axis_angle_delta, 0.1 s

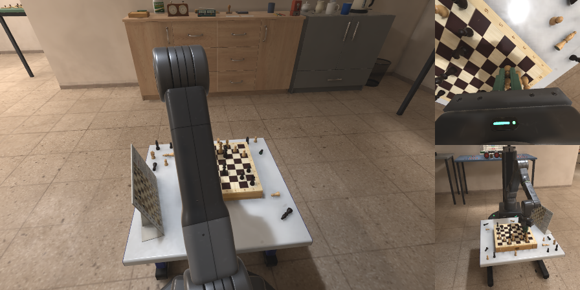R 631 90 488, 0 0 -100, 63 78 0, 11. Base. Camera -82 1 1075, 79 1 -61, 1 -100 0

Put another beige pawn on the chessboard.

position: -0.1 0.0 -1.2; rotation: 0.26 -0.97 -0.01 0.1; gripper: 0.6
base: 0.0 0.0 0.0
